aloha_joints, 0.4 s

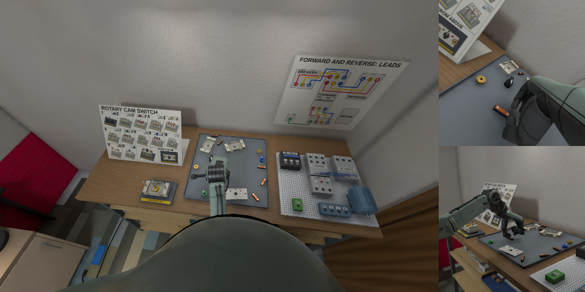R joints -15 -3 112 -6 -72 10, 541 122 11, 1 0 -100, 100 9 1, 6, tips 22 38 128, 24 74 130, 8 52 89, -13 49 79. Torso joints 725. Base. Camera 104 16 833, 60 13 -79, 21 -98 0
[-0.264, -0.057, 1.952, -0.110, -1.248, 0.168, 0.06, 0.022, 0.038, 0.128, 0.024, 0.074, 0.130, 0.008, 0.052, 0.089, -0.013, 0.049, 0.079, 0.725, 0.000, 0.000, 0.000]

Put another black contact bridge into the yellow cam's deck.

[-0.264, -0.053, 1.947, -0.117, -1.259, 0.185, 0.07, 0.022, 0.038, 0.128, 0.024, 0.075, 0.131, 0.008, 0.052, 0.090, -0.013, 0.049, 0.080, 0.725, 0.000, 0.000, 0.000]
